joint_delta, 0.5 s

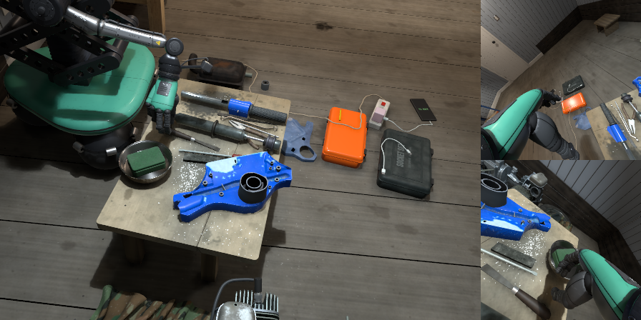R joints 7 8 -5 92 -29 -88 111, 377 -336 85, 0 0 -100, -18 -98 0, 27, tips 15 26 124, 23 68 125, 7 68 125, -10 40 66, -21 39 59. L joints 67 -1 -50 94 4 -99 51, 592 -76 426, 0 0 -100, -100 0 0, 96, tips 15 12 123, 21 -106 124, 4 -106 125, -13 -107 122, -28 -104 102. Torso joints 69. Camera 590 -1219 929, 1 68 -74, 99 8 8

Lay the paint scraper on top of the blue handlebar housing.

R586501422397537449621501t500499500i500501500m500501500r500500500l501500500
